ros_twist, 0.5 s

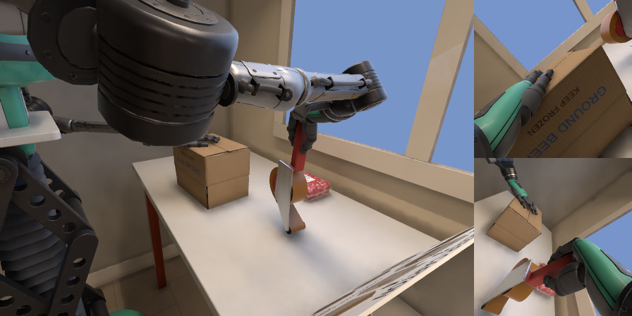R 519 -318 265, 28 27 -92, 24 91 34, 19, tips 16 30 124, 21 63 125, 4 64 126, -12 59 121, -28 61 109. L 446 64 130, 44 -17 -88, -83 30 -47, 31, tips 56 -104 74, 27 -144 94, 4 -156 99, -18 -145 96, -40 -123 85. Base. Camera 39 -647 435, 61 72 -34, 77 -64 1

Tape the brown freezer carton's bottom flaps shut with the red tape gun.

right_twist: {linear: {x: 0.017, y: -0.006, z: -0.059}, angular: {x: 0.00, y: 0.00, z: 0.00}}
right_gripper: {position: 0.004}
right_thumb: {thumb_x: -0.001, thumb_y: -0.008, thumb_z: 0.002}
right_index: {index_x: 0.000, index_y: 0.004, index_z: 0.002}
right_middle: {middle_x: 0.000, middle_y: 0.002, middle_z: 0.000}
right_ring: {ring_x: 0.000, ring_y: -0.002, ring_z: 0.000}
right_little: {little_x: 0.000, little_y: 0.000, little_z: 0.000}
left_twist: {linear: {x: 0.000, y: 0.000, z: 0.000}, angular: {x: 0.00, y: 0.00, z: 0.00}}
left_gripper: {position: 0.031}
left_thumb: {thumb_x: -0.002, thumb_y: 0.000, thumb_z: 0.001}
left_index: {index_x: 0.000, index_y: -0.001, index_z: 0.007}
left_middle: {middle_x: 0.000, middle_y: -0.001, middle_z: -0.002}
left_ring: {ring_x: 0.000, ring_y: -0.007, ring_z: -0.004}
left_little: {little_x: 0.000, little_y: -0.006, little_z: -0.007}
cmd_vel: {linear: {x: 0.000, y: 0.000}, angular: {z: 0.000}}
